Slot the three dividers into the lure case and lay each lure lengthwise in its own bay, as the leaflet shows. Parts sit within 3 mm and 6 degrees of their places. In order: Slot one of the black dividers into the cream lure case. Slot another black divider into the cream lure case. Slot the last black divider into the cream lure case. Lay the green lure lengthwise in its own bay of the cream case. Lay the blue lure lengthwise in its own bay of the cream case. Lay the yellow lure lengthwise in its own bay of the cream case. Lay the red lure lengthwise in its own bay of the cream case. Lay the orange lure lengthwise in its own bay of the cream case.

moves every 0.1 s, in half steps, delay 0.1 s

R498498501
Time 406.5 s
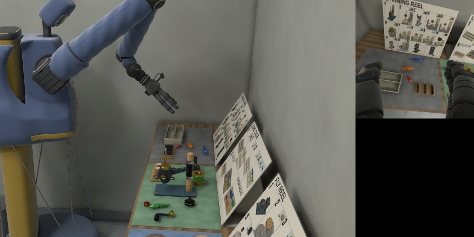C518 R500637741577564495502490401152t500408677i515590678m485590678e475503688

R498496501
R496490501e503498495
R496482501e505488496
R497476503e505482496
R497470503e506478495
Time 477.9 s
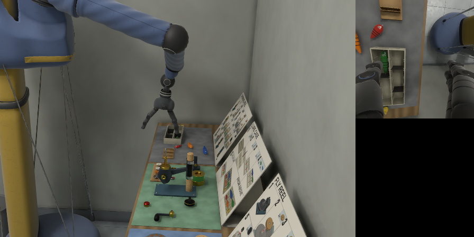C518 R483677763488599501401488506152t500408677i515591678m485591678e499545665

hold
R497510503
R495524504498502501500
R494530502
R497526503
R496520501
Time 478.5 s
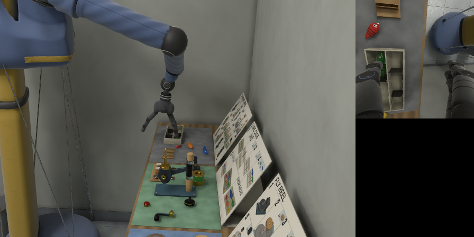C518 R483683763487599500401487506152t500408677i515591678m485591678e498548667

R497512503
R498504501
Rt500501500
R499502498
R500502497
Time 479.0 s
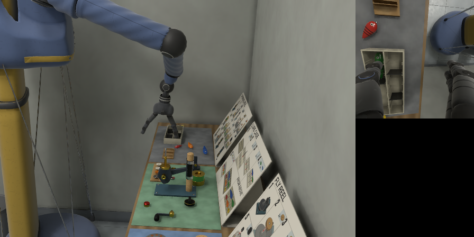C518 R483684763489599500401489506152t500407676i515591678m485591678e497549667

R499502496
R499500496
R499500498t500501501
R501500504500500503500t500502501
R501502507
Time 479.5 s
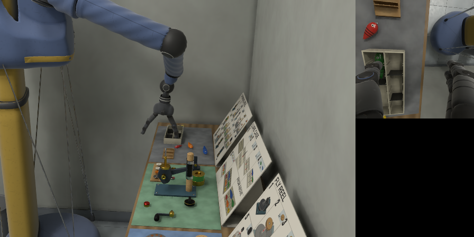C518 R483684763489599500401489506152t500408677i515591678m485591678e497549666

R499502508
R498500504
R500500500
R500500497500498503500
hold
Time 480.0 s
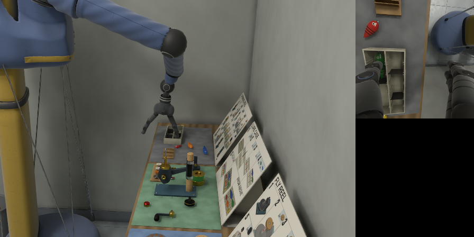C518 R484684763489599500401489506152t500408676i515591678m485591678e497549667

R497502497
R499500498t500502501
R497496500e502496499
R497490500e503492497
R497478500e505486496
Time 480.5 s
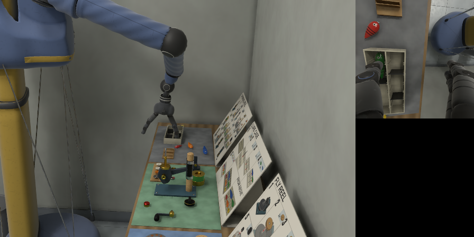C518 R484684763489599500401489505152t500408677i515591678m485591678e498549667

R498466501
R498464501t500499500
R498470501
R498482501
hold
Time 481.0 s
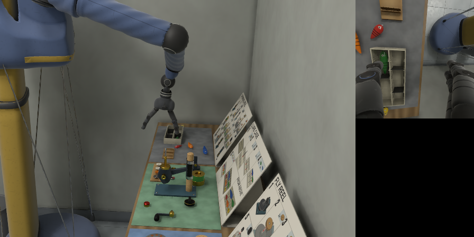C518 R484676763488599500401488506152t500408677i515591678m485591678e499544666

hold
hold
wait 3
R506494492503506492500
R518490481505516482500
R529486467510526472500
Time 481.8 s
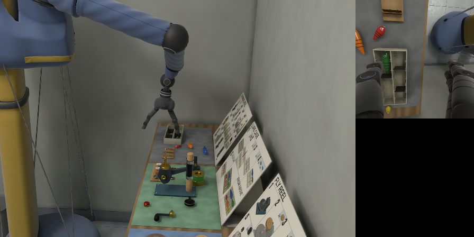C518 R486676761494600502401493511152t500408677i515591678m485591678e499544661

R541484456514534464500
R558484442518544463500
R570486434519552467500e471500387
R582488423519558476500e466498391
R586492422517560486500e464502401
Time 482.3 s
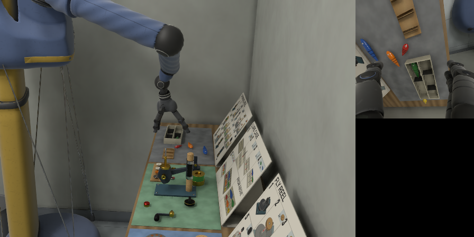C518 R503672746525596512415516551152t500408677i515591678m485591678e492543636

R592496417515562492500e465500411
R593498418514562498500e471496430
R593498421511560504500
R592500423506560510500
R589502425499560520500
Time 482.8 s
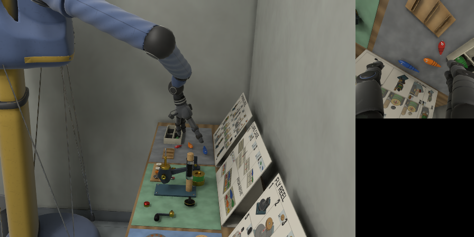C518 R526672725530595508452508587152t500408677i515591678m485591678e486543621

R586504431491556526500e520494538
R573504444484548530500
R557504458480540528500
R539502471481530524500
R524498482486518515500
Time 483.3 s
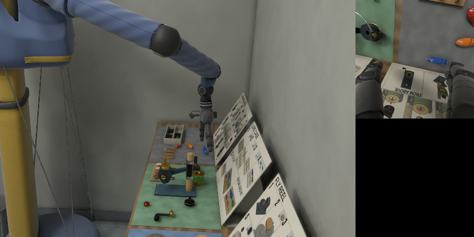C518 R546675708504599488495512599152t500408677i515591678m485591678e492543634

R509496492492508507500
hold
R497496503497500500500
hold
hold
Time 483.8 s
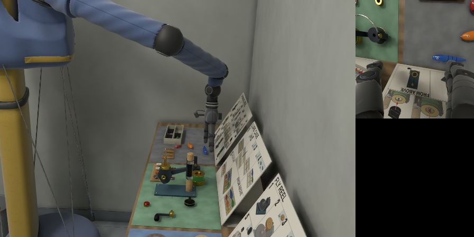C518 R547675707500599484499516599152t500408677i515591678m485591678e493543638

hold
hold
hold
R487508501500498500500
R479520503500496500500
R481532503
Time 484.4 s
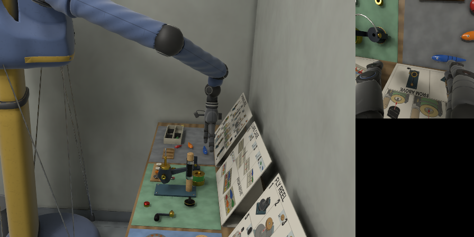C518 R547676707500599484498516599152t500408677i515591678m485591678e493543639

R491536502
R496536501
R496528501
R487512501
R475504498t500500499i500499500
